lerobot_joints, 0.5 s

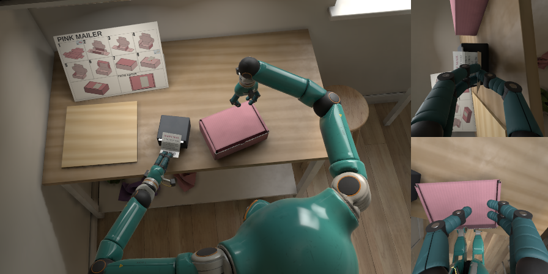R joints 92 46 -47 80 78 -108 142, 575 -160 969, 3 -1 -100, -5 -100 0, 27, tips 0 -23 146, 12 22 147, -12 22 147. L joints 50 78 -57 111 32 0 39, 545 190 858, 63 -68 -37, -25 27 -93, 0, tips 0 3 142, 12 -6 145, -12 -6 145. Torso joints 435. Base. Camera -83 288 2286, 40 -17 -90, -44 -90 -3
{"right_j1.pos": 92.4, "right_j2.pos": 46.2, "right_j3.pos": -46.7, "right_j4.pos": 80.4, "right_j5.pos": 77.8, "right_j6.pos": -108.0, "right_j7.pos": 142.3, "right_grip.pos": 22, "right_thumb_x.pos": 0.0, "right_thumb_y.pos": -22.9, "right_thumb_z.pos": 145.5, "right_index_x.pos": 11.5, "right_index_y.pos": 21.6, "right_index_z.pos": 146.9, "right_middle_x.pos": -11.5, "right_middle_y.pos": 21.7, "right_middle_z.pos": 146.7, "left_j1.pos": 50.4, "left_j2.pos": 78.3, "left_j3.pos": -57.1, "left_j4.pos": 110.8, "left_j5.pos": 31.7, "left_j6.pos": -0.1, "left_j7.pos": 38.8, "left_grip.pos": 0, "left_thumb_x.pos": 0.0, "left_thumb_y.pos": 3.3, "left_thumb_z.pos": 142.3, "left_index_x.pos": 11.5, "left_index_y.pos": -5.9, "left_index_z.pos": 145.4, "left_middle_x.pos": -11.5, "left_middle_y.pos": -5.6, "left_middle_z.pos": 145.3, "t1.pos": 435.0, "forward.pos": 0.0, "left.pos": 0.0, "turn_left.pos": 0.0}

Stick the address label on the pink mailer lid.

{"right_j1.pos": 92.4, "right_j2.pos": 46.2, "right_j3.pos": -46.7, "right_j4.pos": 80.3, "right_j5.pos": 77.7, "right_j6.pos": -108.0, "right_j7.pos": 142.3, "right_grip.pos": 22, "right_thumb_x.pos": 0.0, "right_thumb_y.pos": -22.7, "right_thumb_z.pos": 145.5, "right_index_x.pos": 11.5, "right_index_y.pos": 21.4, "right_index_z.pos": 146.8, "right_middle_x.pos": -11.5, "right_middle_y.pos": 21.8, "right_middle_z.pos": 146.6, "left_j1.pos": 50.5, "left_j2.pos": 78.5, "left_j3.pos": -57.4, "left_j4.pos": 110.9, "left_j5.pos": 31.6, "left_j6.pos": 0.1, "left_j7.pos": 38.8, "left_grip.pos": 0, "left_thumb_x.pos": 0.0, "left_thumb_y.pos": -21.7, "left_thumb_z.pos": 125.3, "left_index_x.pos": 11.5, "left_index_y.pos": 15.3, "left_index_z.pos": 133.6, "left_middle_x.pos": -11.5, "left_middle_y.pos": 15.1, "left_middle_z.pos": 133.5, "t1.pos": 435.2, "forward.pos": 0.2, "left.pos": 0.0, "turn_left.pos": 0.0}
